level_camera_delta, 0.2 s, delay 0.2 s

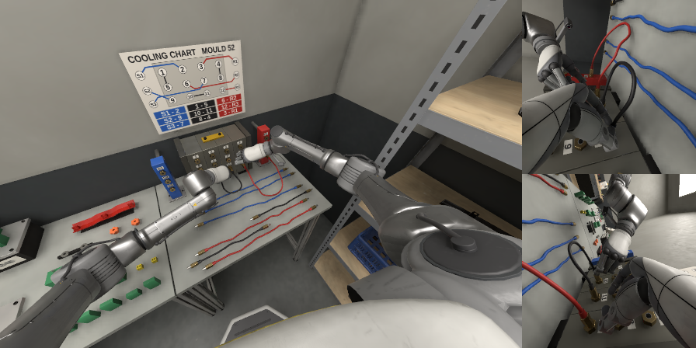R -97 588 634, -56 72 41, -78 -30 -55, 12, tips 16 31 122, 18 71 124, 6 46 80, -11 44 71. L -202 629 574, -35 71 61, -86 0 -50, 0, tips 18 -41 123, 19 -60 124, 7 -48 68, -11 -47 60. Base. Camera 712, 0 73 69, 100 0 0

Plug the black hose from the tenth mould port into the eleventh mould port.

R500500500500500500499t500500500i500499499m500500500r500500500 L500502499500500500511t498511499i498488500m500501508r500504510 B500500500
